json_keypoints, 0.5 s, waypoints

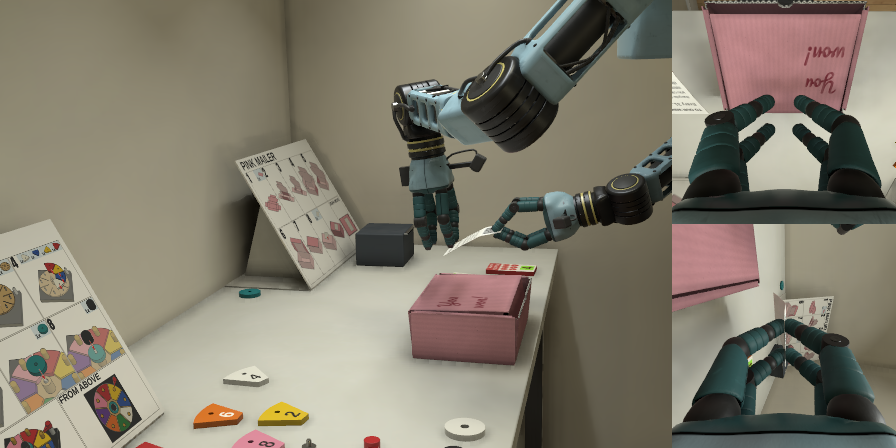R 316 -96 950, 97 3 -26, 26 0 97, 0, tips 18 -5 131, 19 7 131, -19 7 130, -19 -5 130. L 390 66 967, -14 -1 -99, -3 100 0, 19, tips 18 18 131, 19 -17 131, -19 -18 131, -19 18 131. Base. Camera 87 1365 1263, 34 -92 -20, -94 -34 -4
{"right": {"points": [199.9, -100.0, 980.8, 313.2, -96.5, 939.9, 318.4, -96.4, 959.3], "thumb": [18.5, -4.7, 130.8], "index": [18.6, 6.6, 131.2], "middle": [-18.6, 6.8, 130.0], "ring": [-18.6, -4.6, 130.3]}, "left": {"points": [406.7, 66.4, 1086.2, 388.9, 85.2, 967.3, 390.2, 46.2, 967.4], "thumb": [18.3, 17.8, 131.4], "index": [18.6, -17.5, 131.1], "middle": [-18.6, -18.0, 131.2], "ring": [-18.6, 18.0, 131.1]}, "base": [0.0, 0.0, 0.000]}

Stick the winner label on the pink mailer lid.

{"right": {"points": [187.2, 28.0, 973.0, 300.3, 32.0, 931.9, 305.5, 32.2, 951.2], "thumb": [18.4, 6.2, 125.6], "index": [18.6, -10.9, 122.1], "middle": [-18.6, -7.0, 123.0], "ring": [-18.6, 9.3, 122.7]}, "left": {"points": [406.9, 67.1, 1086.1, 389.2, 86.0, 967.2, 390.5, 46.5, 967.3], "thumb": [18.3, 18.0, 131.5], "index": [18.6, -17.8, 131.2], "middle": [-18.6, -18.4, 131.3], "ring": [-18.6, 18.3, 131.2]}}
